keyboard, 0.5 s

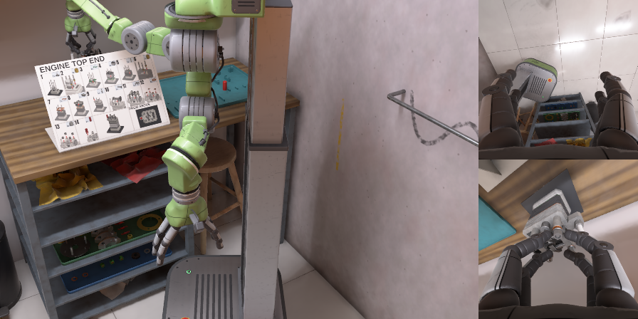R -581 748 1928, -4 96 29, -99 -1 -11, 19, tips 18 -18 147, 18 17 146, -18 17 146, -18 -17 147. L -102 858 942, 0 100 0, -92 0 -40, 126, tips 18 74 147, 18 -74 147, -18 -74 147, -18 74 147. Base. Camera 1782, 1 54 84, 100 -2 0

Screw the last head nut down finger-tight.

R> a11 r1 s11 i4 q60 j3 x1
